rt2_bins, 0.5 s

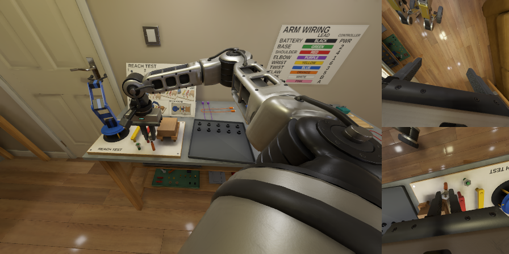R 461 -228 99, 0 0 -100, 78 63 0, 18. L 236 327 343, 0 0 -100, 0 100 0, 110. Base. Head -48 40. Camera 97 -64 454, 51 -57 -64, -75 -67 0

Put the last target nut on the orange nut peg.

0 128 128 123 128 128 128 255 128 128 128 128 128 128 0 128 128 128 128 128
